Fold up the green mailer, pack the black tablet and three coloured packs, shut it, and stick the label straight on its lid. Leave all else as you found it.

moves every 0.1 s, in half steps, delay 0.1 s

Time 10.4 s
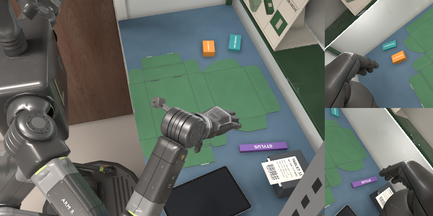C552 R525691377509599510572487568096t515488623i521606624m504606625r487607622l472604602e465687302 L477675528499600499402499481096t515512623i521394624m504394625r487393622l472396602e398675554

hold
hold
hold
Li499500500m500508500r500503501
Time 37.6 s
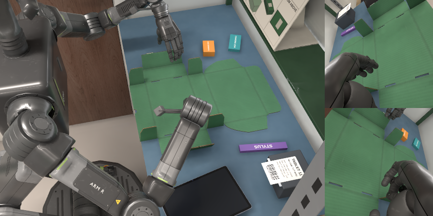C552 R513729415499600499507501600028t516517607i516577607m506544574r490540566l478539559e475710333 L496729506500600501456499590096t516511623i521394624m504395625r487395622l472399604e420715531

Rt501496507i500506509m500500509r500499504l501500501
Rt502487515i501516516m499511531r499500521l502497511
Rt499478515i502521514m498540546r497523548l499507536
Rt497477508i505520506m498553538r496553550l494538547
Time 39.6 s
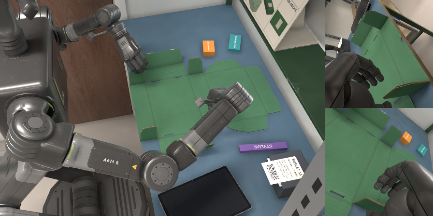C552 R535736428492600498487501599039t515520624i521573626m504575625r487573622l472574610e487701358 L466734490540591509475502597036t515479624i521428625m504428625r487427622l472427609e380725524

R499532498500496500500t501511498i500493499m500496499l500499500 L498534499501506489500t500498500i500502500m500502500
R499522498t500501500i500499500m500499500r500499500l500500499 L498524499502504493500t501492499i500504500m500503500
R498510499500498500500t500501500i500499500m500499500r500499500 Lt500503501i500498501m500499501
Rt501511498i500494499m500496500 Lm500501500
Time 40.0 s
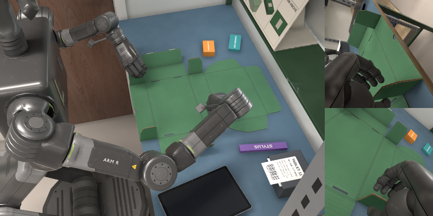C552 R535742428492600498484501599032t515524624i521570625m504572625r487571622l473573609e486703359 L466740490546588509478502598027t516473624i521432625m504429625r487429621l473427609e373727520

R499498498t500499500i500499500m500501500
Rt500497500i500502500m500500501l500500501 Lm500501500
Rt499494501m500501500
Rm500499500
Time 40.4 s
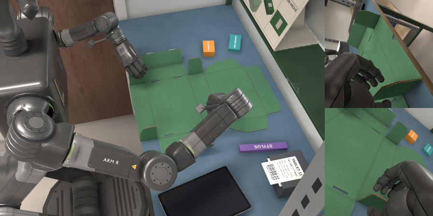C552 R535742428492600498484501599030t515525624i521569625m504571625r487571622l473574609e486703359 L466740489546588509478501598032t515477624i521430626m504430625r487429621l473427609e373727520

hold
R499496498
hold
hold
hold
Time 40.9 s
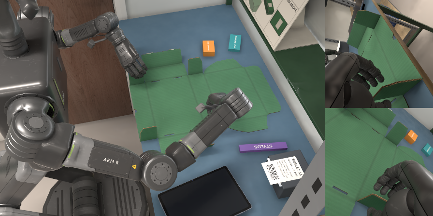C552 R535741428492600498484501599031t515524624i521570625m504570625r487571622l473573610e486703359 L466740489546588509478501598032t515477624i521429626m504430625r487429621l473427609e373727520

Rt500503500i500497500m500496500r500496500l500497500 Lt500496500i500505500m500504500r500504500l500504500
Rt500504500i500496500m500495500r500495500l500496500 Lt500495500i500506500m500505500r500505500l500505500
Rt500504500i500496500m500495500r500495500l500496500 Lt500495500i500506500m500505500r500505500l500505500
Rt500503500i500496500m500495500r500495500l500495500 Lt500495500i500506500m500505500r500505500l500505500
Rt500503500i500496500m500495500r500495500l500495500 Lt500496500i500506500m500505500r500505500l500505500
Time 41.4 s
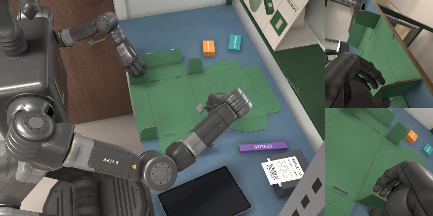C552 R535741428492600498484501599023t515528624i521566625m504565625r487565622l472569610e486703359 L466740490546588509478501598021t515472624i521436626m504435625r487435622l472432609e373727520

Rt500503500i500496500m500495500r500495500l500494500 Lt500496500i500506500m500505500r500505500l500505500
Rt500504500i500496500m500495500r500495500l500494500 Lt499496500i500506500m500505500r500505500l500505500
Ri500496500m500495500r500495500l500494500 Lt499496500i500506500m500505500r500505500l500505500
Rt500504500i500495500m500495500r500495500l500494500 Lt500495500i500507500m500505500r500505500l500505500
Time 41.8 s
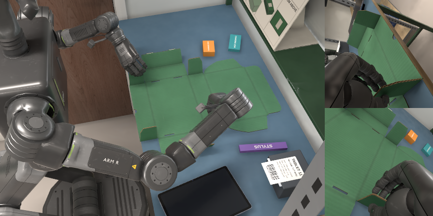C552 R535741428492600498484501599013t515531624i521561625m504559625r487559622l472561610e486703359 L466740490546588509478501598009t515467624i521443626m504441625r487441622l472439609e373727520

Rt500504500i500495500m500495500r500494500l500494500 Lt500495500m500505500r500505500l500505500
Rt500504500i500495500m500495500r500494500l500494499 Lt500495500i500504499m500505500r500505500l500505500
Rt500504500i500495500m500496500 Lt500497499i500505498m500501499r500506500l500506500
Rt499500500i500495500 Lt502484494i499511496m500503498r500506500l501507500
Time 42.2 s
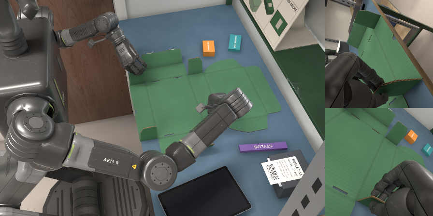C552 R535741428492600498484501599003t515535624i521555625m504553626r487552622l472554609e486703359 L466740489546588509478502598001t515463625i521448626m504447626r487447622l472445609e373727520

Rt501509497i500496498m500498498r500498499l500497500 Lt504471486i498518492m500506496r500505500
Rt502523491i499490495m501495497r501496498 Lt505465482i497521490m501508496r501506497
Rt504534483i499486492m501491495r501494497 Lt504467482i498522489r502507497l500501500
Ri499486492 Li498523489m501509495
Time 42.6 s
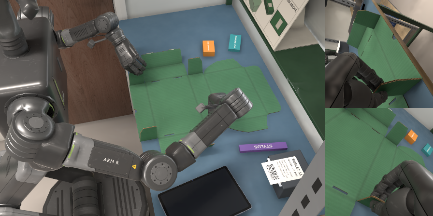C552 R535742428492600498484501599000t515538624i521551624m504552625r487552622l472551609e486703359 L466741489546588509478502598000t515460624i521449626m505448624r487452622l473451609e373727520

Rt504533483i497485492m500489494l501499500 Lr501505498
Rm500490495
Ri496486493
hold
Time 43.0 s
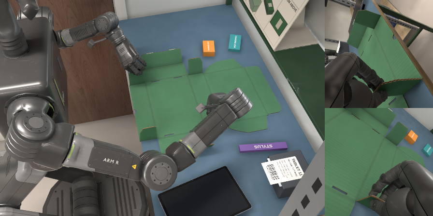C552 R535742429492600498484501599000t516538624i524550624m503551625r487551622l473550609e486703359 L466740489546588509478502598000t515460624i521449626m505448624r487453622l472451609e373727520

hold
R488500495502502485500 L513496501498500515500
R478500494506502469500 L523492502494500531500e579496530
R469500492508500461500 L533490506494500537500
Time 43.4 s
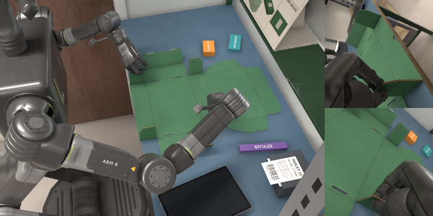C552 R534742428499600499484501599000t514539623i517551624m503551625r487552622l473549609e486704358 L467740490540591508478501598000t515460624i521449626m505447624r487454621l472451609e375727521

R469500492508500461500 L530490504494500539500
R467504493508500462500 L530494504494500539500
R465506493508500462500 L532496504492498539500
R465510493508500461500 L532500504492498539500
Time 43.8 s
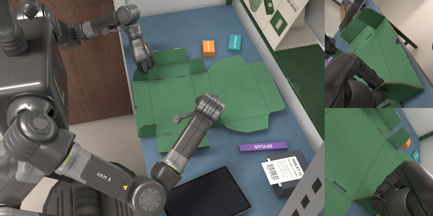C552 R530741427526596505484499599000t514539623i517551624m503551625r487551622l473549609e478712345 L472739491514599503478500598000t515460623i521449626m505447624r488456620l472451609e395724528

R463514494506500463500 L532502502494500537500t506468483m500511495r500499500e576482506
R461520492504500476500t506531484i503483492m502489494 L534508501496500524500i497521490r500501500e557478511
R459526493503500487500 L536514504499500511500e539484506
R459536493500500494500 L539524508499498504500
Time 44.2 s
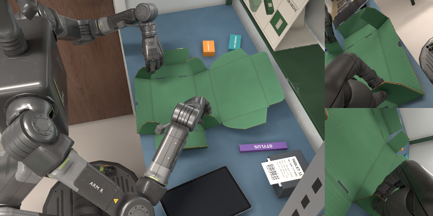C552 R524742427547588509484499599000t514539623i518551624m505551625r487550621l473549609e470718336 L478740491493600499478499598000t515460623i522450626m506446625r488456620l472451609e410720529

R459544493501500496500 L541534507
R463554494499502496500 L541546507499500502500t505468483m499511495
R470560496499502496500 L538556508
R478566496498502499500t506532483i501484492m499491495r501496498l500499500 L531562508501500504500
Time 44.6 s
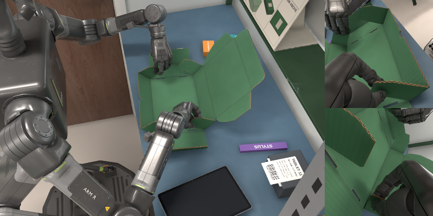C552 R516747426553584511484498599000t513539623i518551624m506551625r487550621l473550609e463722332 L486743492491600498478500598000t513458622i522449626m506444626r488457620l472451609e417719528

R488566493499502496500 L521562507501500504500
R496552495501502489500 L510548506
R503534497503502481500 L499530504
R508522498504502476500
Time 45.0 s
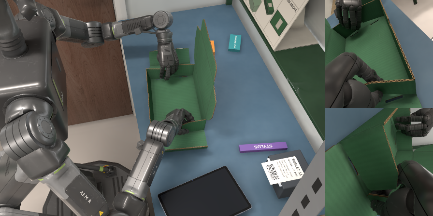C552 R512754426559580512483498599000t514539623i522550624m506551624r487551621l473551610e456726329 L491750493490599498478500597000t508456621i522449626m505442627r488457620l472451609e421721525

R508520500503502474500
R508516500505502472500
R506516500505502474500i497485493r501495498l501496498
R508516498502502483500
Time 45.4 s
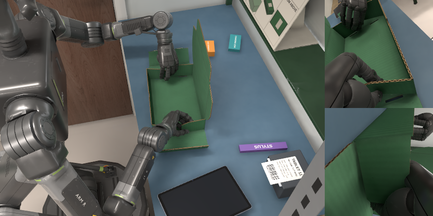C552 R512755426573567514483497598000t515539623i523550624m506551625r487552622l472552610e449729328 L491751493490599498478500597000t508455621i522449626m505442627r488457620l472451609e421721525

R508520498499502490500
R508520498
hold
hold
R509520493 L494512502
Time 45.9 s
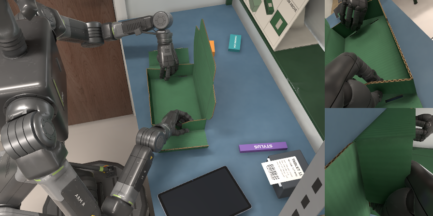C552 R512754427574565514483498598000t515539623i520551624m506551625r487552622l471551610e447730328 L491751493490599498477500597000t508455621i522449626m505442627r488457620l472451609e421721525

R508520490 L495512497 B500502501
R507520481 L497512490 B501504503
R508520475502504491500 L498512486502504499500 B502506505
R508520469 L500512479m500515492 B502508507
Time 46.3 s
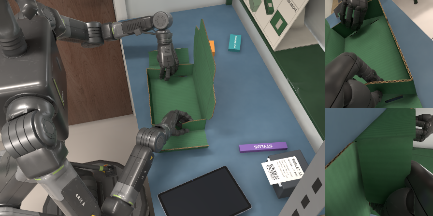C552 R512754426574565515483498598000t515539623i520551624m506551625r487552622l471551610e447730328 L491751493490599498477500597000t508455621i522450626m505442627r488457620l472451609e421721525

R508520462500506492500 L501512473502504499500 B502510508
R507520457500506492500 L502512468500506500500 B503511509
R506520453502506491500 L503512464 B504512510
R507520448502506491500 L504512462502506501500 B504514510
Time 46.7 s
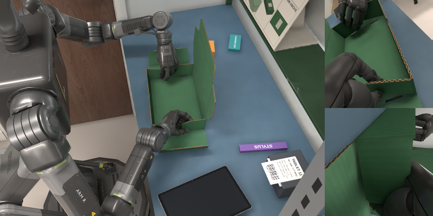C552 R512755427574565515483498598000t515539623i520551624m506551625r487552622l471551610e447728328 L491751493490599497477500597000t508455621i522449626m506442627r488457620l472451609e421722527

R508520446500508492500 L505512457502506501500 B503515511
R507520444499508490500 L506512455502508499500 B503515512
R505520443499508490500 L506512453t513472485 B504515512
R504520441502508491500 L504512453502506499500 B504515512
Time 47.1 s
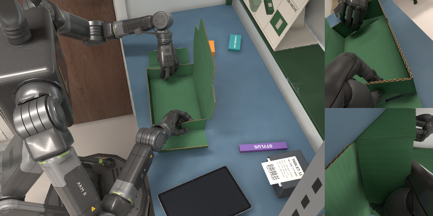C552 R512755427575565514483498599000t515539623i520551624m506551625r487552622l471551610e447723328 L491751493490599498477500597000t508456621i522449626m506442627r488457620l472451609e422723530

R505520443 L504512455500506500500 B504515512
R505518445502506491500 L504512455500508500500 B504515512
R506518446500508492500 L505512457 B504514511
R507518450 L504512462502506499500 B503513510
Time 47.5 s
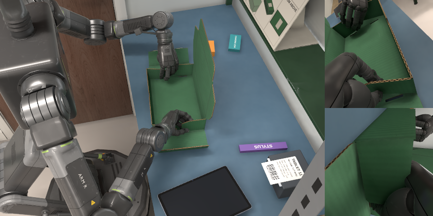C552 R512755427574565515483497598000t515539623i520551624m506551625r488552622l471551610e448717327 L491751493490599497477500597000t508456621i522449626m506442627r488457620l472451609e422724533

R506518455502506491500 L503512466502506499500 B503512510
R507518459502506491500 L502512468 B503511509
R507518465 L499512475502504499500 B502509507
R507518473500504492500 L499512482502504499500 B502507505
